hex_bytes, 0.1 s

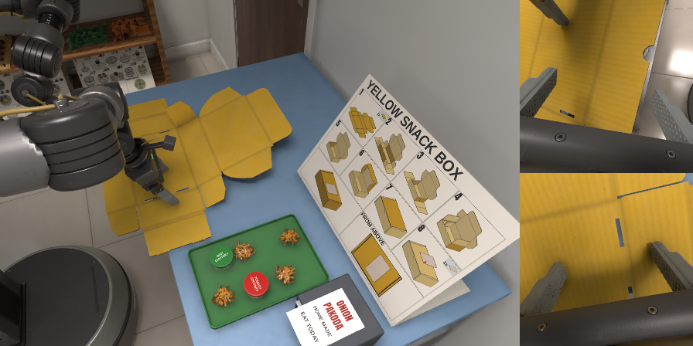R -230 711 555, 32 94 13, 38 0 -93, 100. L -404 685 649, 64 73 -24, -76 55 -34, 110. Base. Camera 1528, 0 77 64, 100 0 0

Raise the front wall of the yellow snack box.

80080080080080080016F7AE7E38B380380F81800E800800800
